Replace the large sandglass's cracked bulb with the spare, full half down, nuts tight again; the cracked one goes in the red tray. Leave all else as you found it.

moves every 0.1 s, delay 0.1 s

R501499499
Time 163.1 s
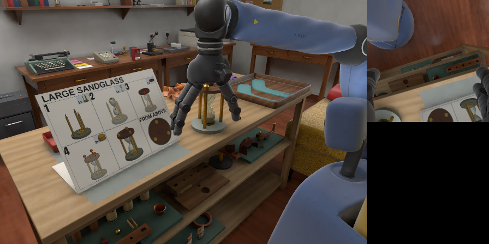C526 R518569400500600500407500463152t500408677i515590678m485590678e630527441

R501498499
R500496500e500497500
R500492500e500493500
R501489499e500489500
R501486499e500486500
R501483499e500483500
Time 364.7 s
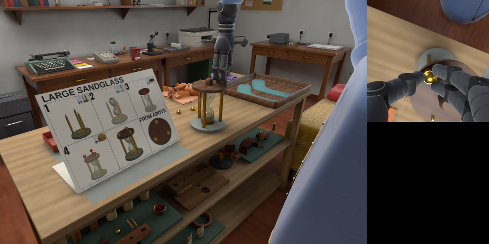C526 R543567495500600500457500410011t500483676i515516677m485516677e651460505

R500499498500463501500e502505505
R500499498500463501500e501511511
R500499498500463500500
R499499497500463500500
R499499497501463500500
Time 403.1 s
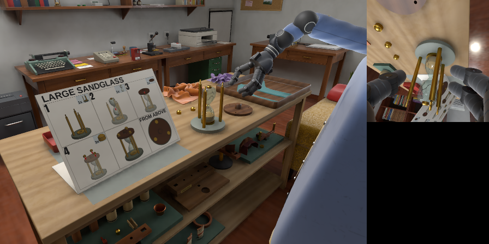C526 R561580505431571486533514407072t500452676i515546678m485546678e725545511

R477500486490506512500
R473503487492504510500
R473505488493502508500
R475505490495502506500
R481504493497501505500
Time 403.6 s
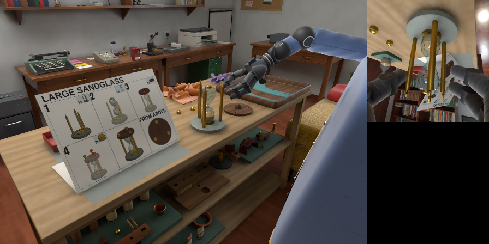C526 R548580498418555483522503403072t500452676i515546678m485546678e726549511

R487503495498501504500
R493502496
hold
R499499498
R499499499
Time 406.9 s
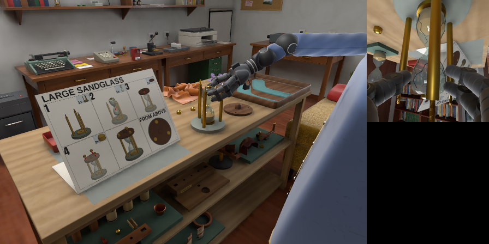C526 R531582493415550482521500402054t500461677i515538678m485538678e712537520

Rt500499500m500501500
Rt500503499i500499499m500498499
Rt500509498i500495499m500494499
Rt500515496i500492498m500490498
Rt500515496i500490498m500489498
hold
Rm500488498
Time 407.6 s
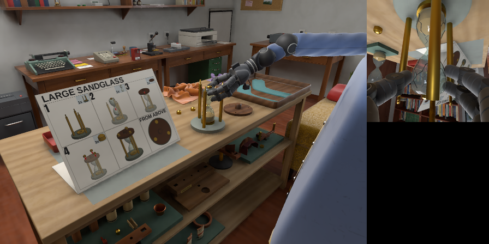C526 R531582493415550482521500402050t500464676i515535678m485536678e712537520

Ri500490498
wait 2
R500497499
R500496499
R500496499
R500495498
R500494498
R500493498
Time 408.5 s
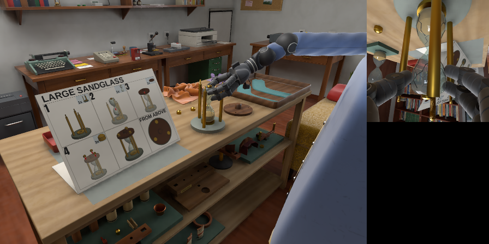C526 R531581493415550482521500402050t500464676i515535678m485536678e712537520

R500492499
R500491499
R500490499
R500490498
R500490498
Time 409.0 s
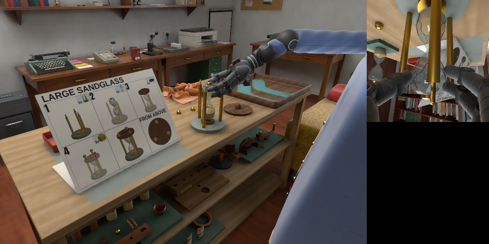C526 R531577493415550482521500402050t500464676i515535678m485536678e712536520

R500491499
hold
hold
hold
R500491498
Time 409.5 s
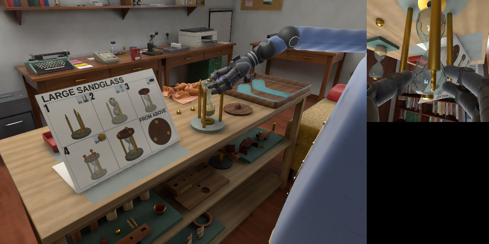C526 R531575493415550482521500402050t500464676i515535678m485536678e712536520

R501483498
R501474498
R501468498e503491497
R499460498
R498453497
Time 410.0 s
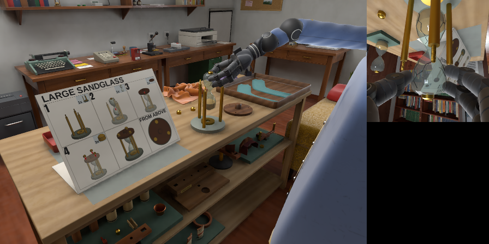C526 R531565493415550482521500402050t500464676i515535678m485536678e712533520

R499451498
R500448499e499484496
R499448500499500500500
R495449500498501499500
R484455505492503495500e481468502
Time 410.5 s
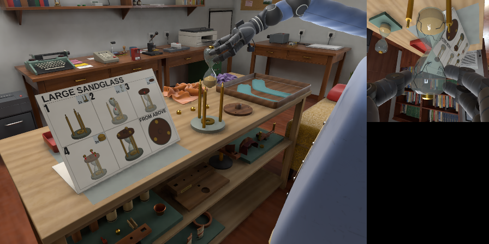C526 R531539493415550482521500402050t500464676i515535678m485536678e709523519

R473461510486506491500
R463472514481508488500
R457482515478510487500e452463508
R455488516478512486500
R456489516479513486500
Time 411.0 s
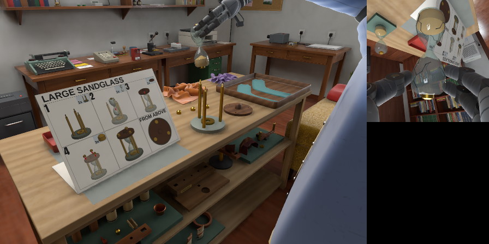C526 R516522499423558476507470405049t500464676i515535678m485536678e690502521

R456491516480513486500e446475505
R456492516480514485500
R455494514481515485500
R456496511482515485500
R457497507482516485500e442484498
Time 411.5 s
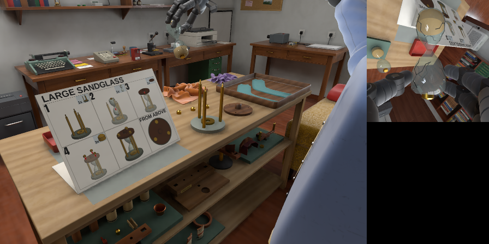C526 R492519508434568469472439426049t500464676i515535678m485536678e658487524

R457498502483517484500
R457498496484517484500
R457500492485518485500
R457502490486518485500
R457504489487518485500e441495488
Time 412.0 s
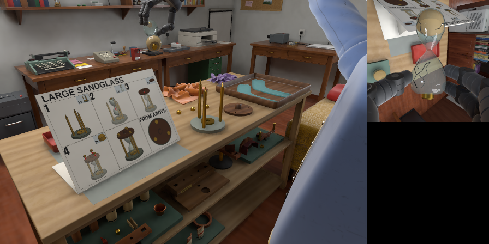C526 R469519509445576464435435461049t500464676i515535678m485536678e626479521

R455506487487519485500
R454508486488520485500
R454510485488519485500
R454510484489519485500e435503475
R455512484490519486500
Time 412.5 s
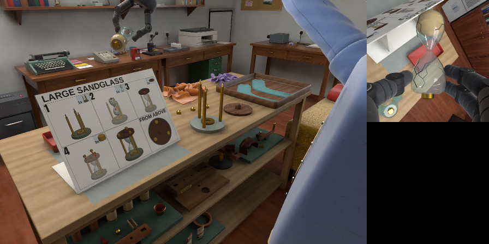C526 R445524503456581462412453503049t500464676i515535678m485536678e593478512

R456514483491519487500
R458519484492519488500
R460523483493518489500
R464529481494516490500
R469534479495514492500e462523485
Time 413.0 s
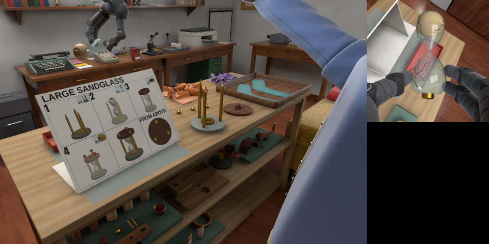C526 R422533495463585462411479540049t500464676i515535678m485536678e562483497

R475536479496513493500
R479538480497512494500
R482540480497509496500
R485542480497508497500
R489543483498506498500e492530510
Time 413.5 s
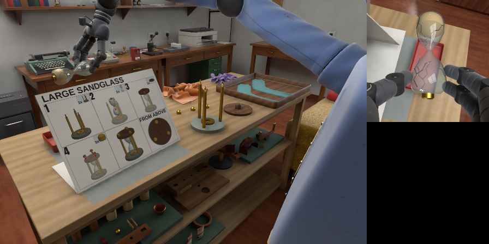C526 R408554485467587463420495560049t500464676i515535678m485536678e547496493

R492544485498504499500
R495541489499503499500
R497536493499502500500
R498529495499501500500
R499525498
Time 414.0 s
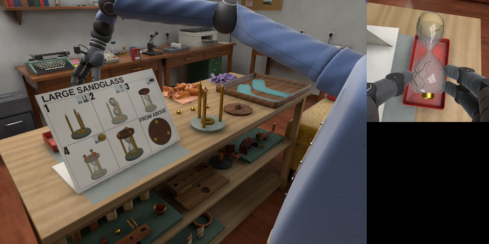C526 R404577478467587463425500566049t500464676i515535678m485536678e544510498

R499518497500501500500e498512503
R500512497
R501504497500500501500
hold
hold
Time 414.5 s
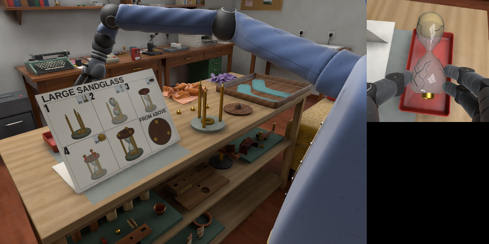C526 R403587478467587463426500567049t500464676i515535678m485536678e544516501

hold
R500503499500501500500
R501508499500502500500
R502514499500502500500
R502518498500503500500
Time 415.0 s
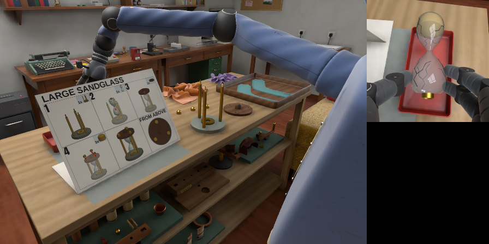C526 R403589478466587464427500569049t500464676i515535678m485536678e545517502

R502520499500503500500
R502519499500502501500
R501519498500502501500
R501519498t500513497i500489497m500488497e499513503
R500517498
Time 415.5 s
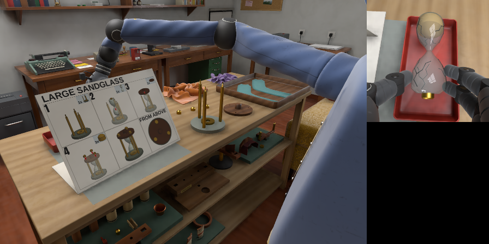C526 R404601478464587465430500572049t500464676i515535678m485536678e546525506

R500515499
R500511499
R501509499
R501506499
R501504499
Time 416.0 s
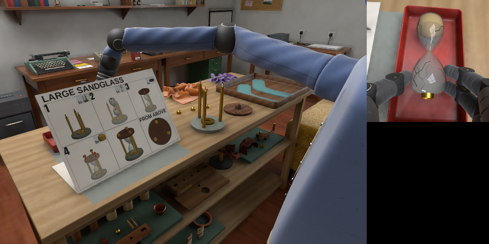C526 R404608478464587465430500572049t500464676i515535677m485535678e547529507

hold
R500500499
hold
hold
R501499498
R501500498
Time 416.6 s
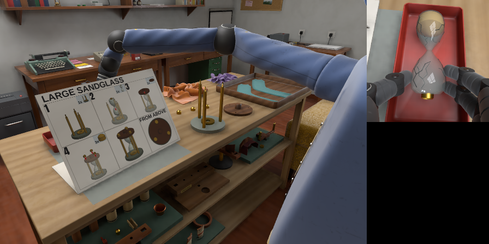C526 R404609478464587465430500572049t500463676i515534677m485535678e547531508

R500501499
R500502499
R500502499
R500501498
Ri500491498
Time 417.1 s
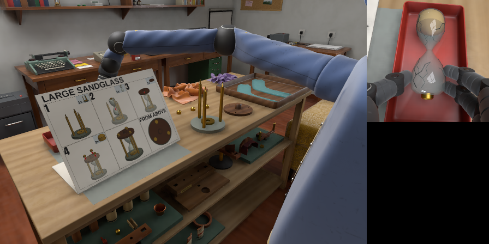C526 R404611478464586465430500572049t500463676i515534677m485535678e547532508

hold
R501499499
hold
R500499499500500499500t500510498i500493499m500492498
Rt500503500i500498500m500497500
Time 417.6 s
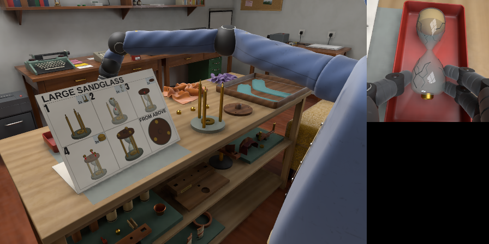C526 R404611478464586465430500572049t500463676i515534677m485535678e547532508

Rt500499500i500501500m500501500
Rt500498500i500502500m500502500
Rt500497500i500503500m500503500
Rt500497500i500503500m500503500
hold
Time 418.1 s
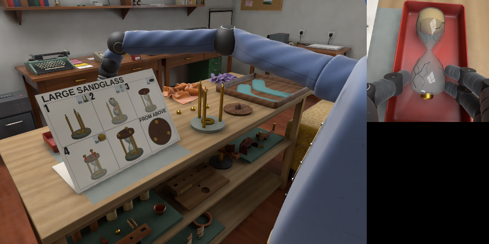C526 R404611478464587465430500572055t500460677i515537677m485538678e546532508

hold
hold
hold
R500497499
R500495498
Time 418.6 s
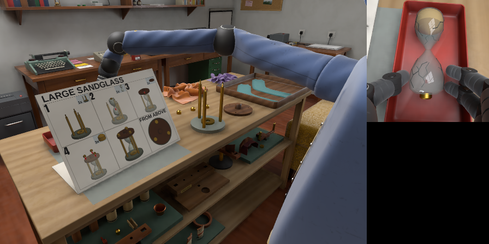C526 R404611478464587465430500572059t500458677i515539677m485540678e546532508

R500493498
R500491499
R500487499
R500484498i500501500m500501500e499490497
R500480498i500502501
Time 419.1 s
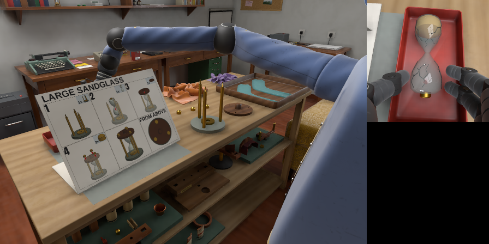C526 R404606478464587465430500572059t500458677i515539677m485540678e546530507

R500477499
R499476500t500499500
R499477500
R500485499
hold
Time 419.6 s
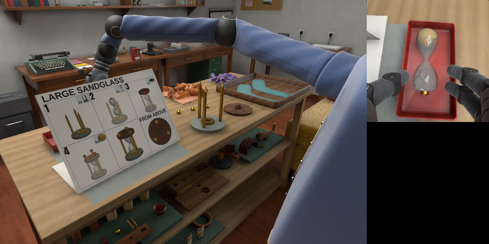C526 R404595478464587465430500572061t500458677i515541678m485540678e546523505

hold
hold
hold
R500492499t500496500i500504500m500505500
R501485499t500491500i500509500m500509500
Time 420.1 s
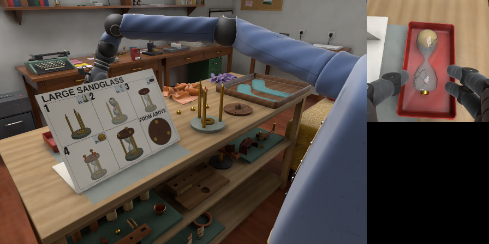C526 R404595478464587465430500572061t500457677i515541678m485541678e546522505

R502477500501499501500t500492500
R503471503501498501500e500483494
R504462505502496501500
R506457507503494502500
R508457511504491504500
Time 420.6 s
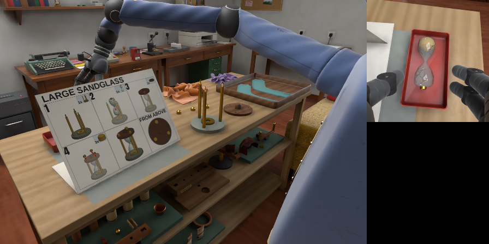C526 R405580480464587465427497569078t500449677i515549678m485549678e548514503

R510460517506488506500
R512464521508483510500e517476502
R514467523510480513500
R516470526511478514500
R516474525512478515500
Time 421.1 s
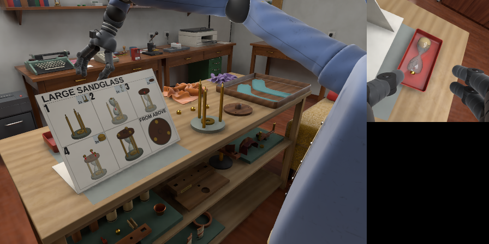C526 R411560491459585466413475543078t500449677i515549678m485549678e557500504

R514478524512478515500
R515481524513479515500
R515483523513479515500e529491513
R516487522514479515500
R516491521515480515500
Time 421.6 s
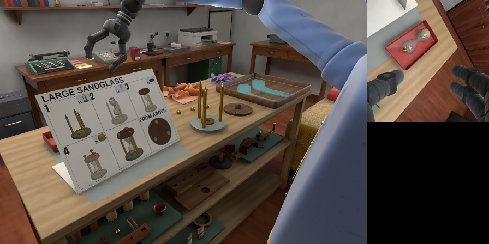C526 R419550505449580467416446498078t500449677i515549678m485549678e573493512

R517495520515480515500
R518497520516480515500
R519498519517481515500
R519499518518482516500e536501514
R520501518518482516500
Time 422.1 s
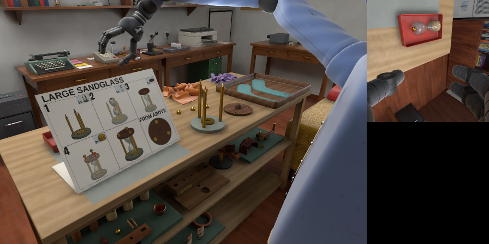C526 R428548516439574470443433452078t500449677i515549678m485549678e591492519

R520501518519483515500
R520501518520484515500
R520502517521484515500
R521504516521484515500e533505509
R520505515522485514500
